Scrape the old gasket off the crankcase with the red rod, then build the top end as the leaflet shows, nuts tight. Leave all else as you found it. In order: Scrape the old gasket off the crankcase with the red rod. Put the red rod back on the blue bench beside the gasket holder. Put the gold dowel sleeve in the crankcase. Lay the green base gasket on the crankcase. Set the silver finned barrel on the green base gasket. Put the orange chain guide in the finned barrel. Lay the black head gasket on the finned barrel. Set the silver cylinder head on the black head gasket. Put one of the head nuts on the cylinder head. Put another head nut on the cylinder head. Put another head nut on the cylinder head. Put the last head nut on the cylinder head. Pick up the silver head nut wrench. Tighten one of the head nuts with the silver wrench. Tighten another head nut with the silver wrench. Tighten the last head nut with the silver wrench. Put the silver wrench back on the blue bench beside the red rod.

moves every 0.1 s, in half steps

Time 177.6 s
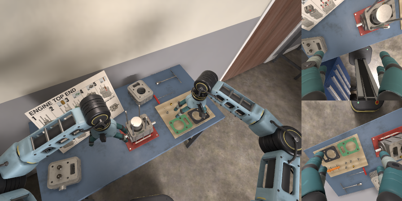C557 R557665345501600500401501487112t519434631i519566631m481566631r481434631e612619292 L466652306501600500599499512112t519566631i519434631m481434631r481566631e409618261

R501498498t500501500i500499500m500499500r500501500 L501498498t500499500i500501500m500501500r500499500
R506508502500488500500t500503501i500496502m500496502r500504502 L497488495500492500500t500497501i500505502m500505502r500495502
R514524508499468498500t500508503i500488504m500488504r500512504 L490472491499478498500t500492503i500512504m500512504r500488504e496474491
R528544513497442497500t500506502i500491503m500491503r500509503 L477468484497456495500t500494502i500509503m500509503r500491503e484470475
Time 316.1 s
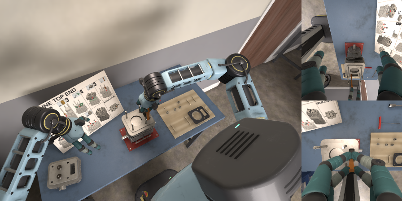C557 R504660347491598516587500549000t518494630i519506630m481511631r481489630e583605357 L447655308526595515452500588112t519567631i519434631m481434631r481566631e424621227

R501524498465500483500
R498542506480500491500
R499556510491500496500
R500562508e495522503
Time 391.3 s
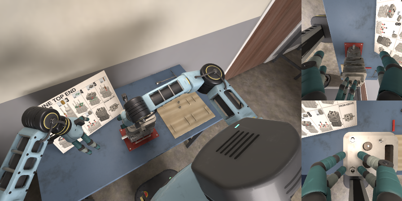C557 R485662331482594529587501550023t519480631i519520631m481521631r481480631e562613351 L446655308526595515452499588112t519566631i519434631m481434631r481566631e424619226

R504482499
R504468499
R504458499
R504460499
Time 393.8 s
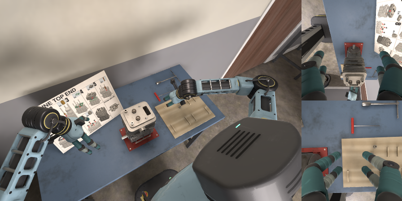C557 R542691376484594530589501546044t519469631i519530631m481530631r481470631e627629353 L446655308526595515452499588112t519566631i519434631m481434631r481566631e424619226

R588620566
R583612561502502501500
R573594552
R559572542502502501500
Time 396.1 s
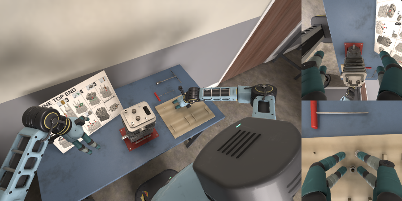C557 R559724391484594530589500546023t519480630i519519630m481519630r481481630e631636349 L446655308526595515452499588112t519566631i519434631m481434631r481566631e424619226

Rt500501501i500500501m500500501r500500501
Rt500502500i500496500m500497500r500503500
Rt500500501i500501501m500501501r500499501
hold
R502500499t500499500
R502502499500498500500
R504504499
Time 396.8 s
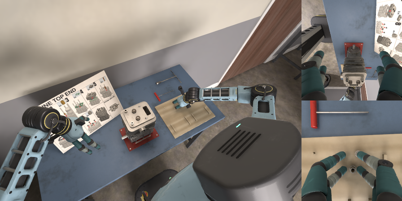C557 R559725391484594530589500546022t519480631i519519631m481519631r481481631e631637349 L446655308526595515452499588112t519566631i519434631m481434631r481566631e424619226

hold
hold
hold
Rt500505500i500495500m500495500r500505500
hold
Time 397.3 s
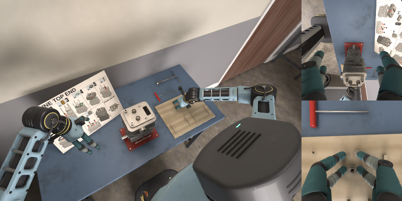C557 R560725391484594530588500547022t519481631i519519631m481519631r481481631e631637349 L446655308526595515452499588112t519566631i519434631m481434631r481566631e424619226

Rt500505500i500495500m500495500r500505500
Rt500505500i500495500m500495500r500505500
Rt500505500i500495500m500495500r500505500
Rt500505500i500495500m500495500r500505500
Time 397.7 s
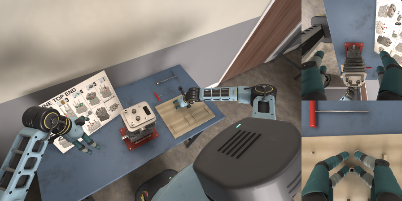C557 R560725391484594530588500547009t519488631i519512631m481514632r481487631e631637349 L446655308526595515452499588112t519566631i519434631m481434631r481566631e424619226

R501500498t500505500i500495500m500499500r500500499
Rt500505500i500495500m500500499r500500499
Rt500505500i500495500
R501500498t500501499i500497498m500494498r500505498
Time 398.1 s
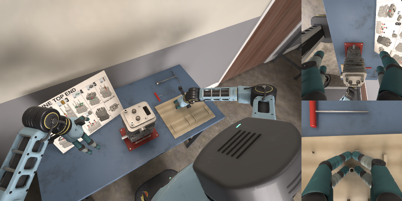C557 R560725391484594530588500547000t519493631i519507631m481514631r481486631e631637349 L446655308526595515452499588112t519566631i519434631m481434631r481566631e424619226

Rt500503498i500493497m500489497r500510497
Rt500506496i500489494m500485494r500514495
Ri500489494m500485494r500515494
hold
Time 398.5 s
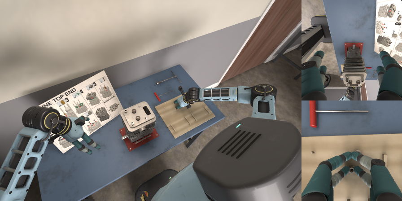C557 R560725391484594530588500547000t519494630i519505630m481512631r481488631e631637349 L446655308526595515452499588112t519566631i519434631m481434631r481566631e424619226

hold
R502474499
R502446499
R499406498
R490380491
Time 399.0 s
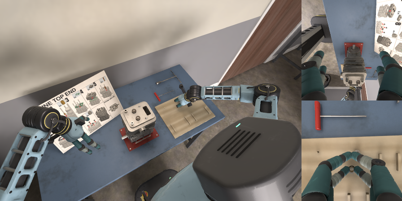C557 R560718391484594530588500547000t519494630i519505630m481512631r481488631e634634348 L446655308526595515452499588112t519566631i519434631m481434631r481566631e424619226

R468366481e508458502
R446366467500498500500
R428370460
R420372457
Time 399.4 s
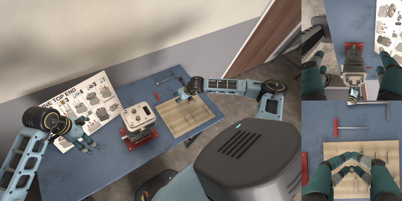C557 R553696387483594531588501547000t519494630i519505630m481512631r481488631e634628349 L446655308526595515452499588112t519566631i519434631m481434631r481566631e424619226

R417370456498498499500
R417368454498496499500
R416368449
R413372444
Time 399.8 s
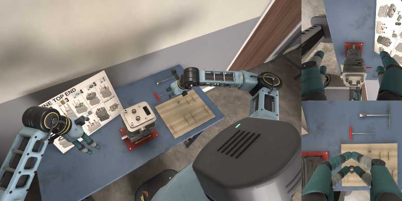C557 R539675380483594530588501548000t519494630i519505630m481512631r481488631e625623354 L446655308526595515452499588112t519566631i519434631m481434631r481566631e424619226

R404386440500498500500e405450533
R395404435
R383434432
R376464430500498500500
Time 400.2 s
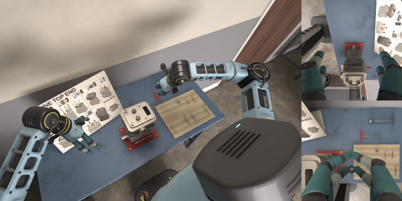C557 R522658370483594530587500549000t519494630i519505630m481512631r481488631e607615359 L446655308526595515452499588112t519566631i519434631m481434631r481566631e424619226

R368488428
R366500428
R383504432
R410504441
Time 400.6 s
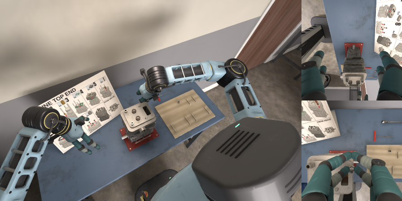C557 R500657358484594529587500549000t519494630i519505630m481512631r481488631e584613359 L446655308526595515452499588112t519566631i519434631m481434631r481566631e424619226

R448502462
hold
hold
R502500499
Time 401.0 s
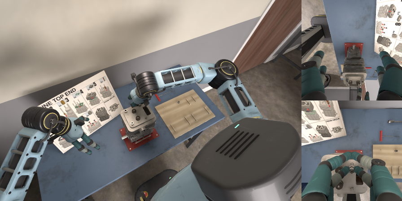C557 R493658354483594530587500550000t519494630i519505630m481512631r481488631e577613357 L446655308526595515452499588112t519566631i519434631m481434631r481566631e424619226

hold
hold
hold
hold
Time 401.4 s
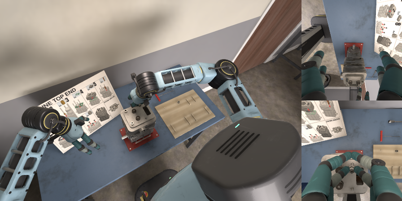C557 R493658354483594530587500550000t519494630i519505630m481512631r481488631e577613357 L446655308526595515452499588112t519566631i519434631m481434631r481566631e424619226

R506500500
hold
hold
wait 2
R501502504
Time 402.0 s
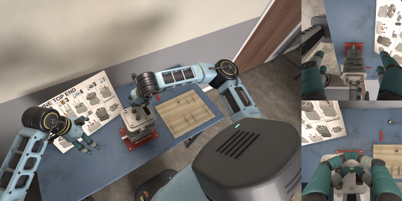C557 R494658354482594530587501550000t519494630i519505630m481512631r481488631e577613357 L446655308526595515452499588112t519566631i519434631m481434631r481566631e424619226

R499508510
R499512510
R500514506
hold
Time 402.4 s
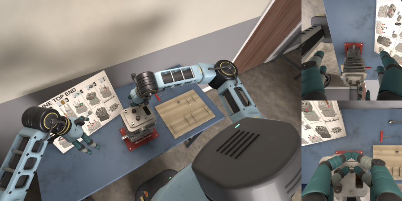C557 R493660355483594530587500550000t519494630i519505630m481512631r481488631e577614358 L446655308526595515452499588112t519566631i519434631m481434631r481566631e424619226

hold
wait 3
R503500497
hold
R503504497
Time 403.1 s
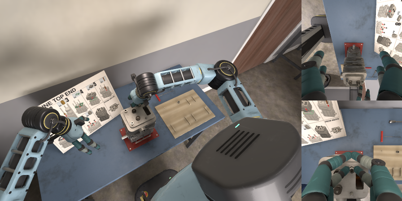C557 R493660355482594530587501550000t519494630i519505630m481512631r481488631e577614358 L446655308526595515452499588112t519566631i519434631m481434631r481566631e424619226

R504504499
R504506499
R504506499
R502506499
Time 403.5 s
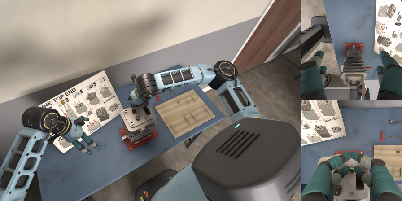C557 R493661355482594530587501550000t519494630i519505630m481512631r481488631e577615358 L446655308526595515452499588112t519566631i519434631m481434631r481566631e424619226

R502506499
R503506497
R502498499
hold
hold
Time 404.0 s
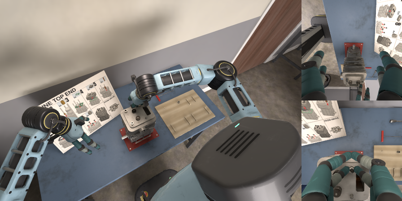C557 R493662355482594530587500550000t519494630i519505630m481512631r481488631e577615358 L446655308526595515452499588112t519566631i519434631m481434631r481566631e424619226

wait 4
R503498497t500504498i500493496m500488495r500511495
Rt500496500i500502499m500497498r500503498
Rt500489501i500512501m500505500r500495500
Rt500487501i500514501m500508500r500492500
Rm500508500r500492500
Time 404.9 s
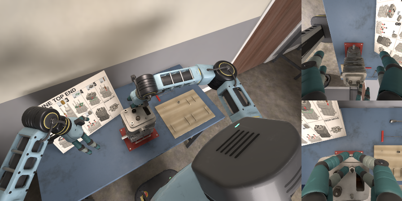C557 R493662355482594530587501550012t519485631i519513630m481516631r481485631e577615358 L446655308526595515452499588112t519566631i519434631m481434631r481566631e424619226

Ri500507501
Rm500502500r500498500
hold
R504488499
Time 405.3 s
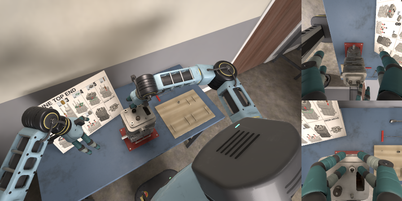C557 R493662355482594530587501550023t519480631i519520631m481521631r481480631e577615358 L446655308526595515452499588112t519566631i519434631m481434631r481566631e424619226

R504472499
R504460499
R503458497
R503466497
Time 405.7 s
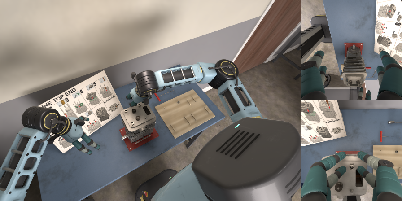C557 R493658355482594530587501550023t519480631i519520631m481521631r481480631e577613357 L446655308526595515452499588112t519566631i519434631m481434631r481566631e424619226

hold
hold
hold
hold
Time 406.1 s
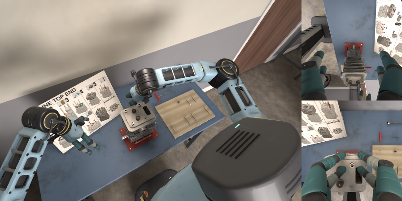C557 R493654355482594530587501550023t519480631i519520631m481521631r481480631e577611357 L446655308526595515452499588112t519566631i519434631m481434631r481566631e424619226

R532498521500504500500t500497500i500503500m500502500r500498500
R563498543500508500500t500494500i500506500m500506500r500494500
R602498568500512500500i500506500
R626500580500516500500t500495500i500506500m500505500r500494500
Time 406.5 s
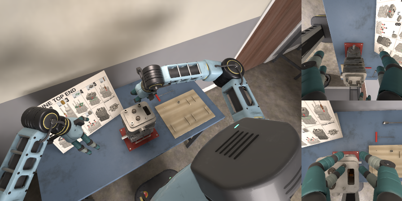C557 R501654360483594530588501547032t519475631i519524631m481524631r481476631e585612359 L446655308527595515452499588112t519566631i519434631m481434631r481566631e424619226

R638508588500518500500t500495500i500505500m500505500r500495500
R638522590501518498500t500495500i500505500m500505500r500495500
R626548587501518498500
R613576581499516498500
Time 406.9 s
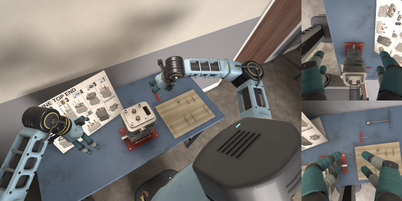C557 R522657375486594532592501538043t519470631i519529631m481529631r481471631e606616360 L446655308527595515452499588112t519566631i519434631m481434631r481566631e424619226

R599600573499516498500
R587614564501516498500
R581626554501514498500
R577632545502514501500
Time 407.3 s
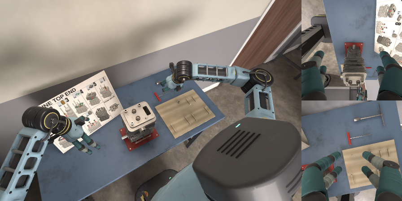C557 R537675387490594532596501530044t519470631i519530631m481530631r481470631e619623357 L446655308526595515452499588112t519566631i519434631m481434631r481566631e424619226

R575636544502514501500e540538481
R575636546502514501500
R576634549500514500500
R575628546500512500500
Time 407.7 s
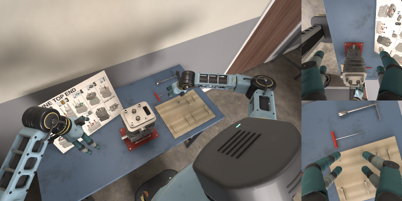C557 R549698395492594533598501522044t519470631i519530631m481530631r481470631e625630354 L446655308526595515452499588112t519566631i519434631m481434631r481566631e424619226

R566612540502512501500
R554588533502510501500
R534556521
hold
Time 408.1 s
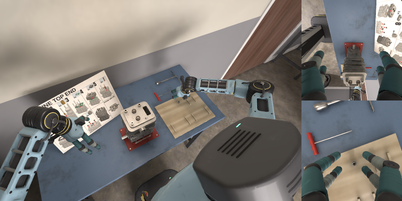C557 R558713401494594533599500516044t519470631i519530631m481530631r481470631e627634352 L446655308526595515452499588112t519566631i519434631m481434631r481566631e424619226

hold
hold
hold
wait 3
R499500498
